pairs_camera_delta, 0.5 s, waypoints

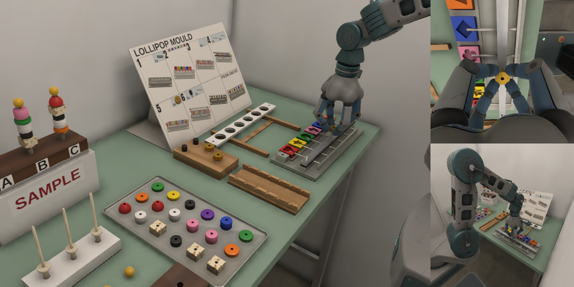R 338 -48 1081, -4 85 52, 11 52 -85, 21, tips 0 -20 157, 20 0 157, 0 20 157, -20 0 156. Base. Camera 1434, 4 -85 -52

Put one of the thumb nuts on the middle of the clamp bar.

position x=+1 y=+3 z=+3 rotation rx=+0.0 ry=+0.7 rz=+0.3 grip=-14 thumb thumb_x=+0 thumb_y=+9 thumb_z=-4 index index_x=-15 index_y=+1 index_z=-7 middle middle_x=+1 middle_y=-16 middle_z=-7 ring ring_x=+13 ring_y=+1 ring_z=-6 | base forward=+0 left=+0 turn_left=+0.0
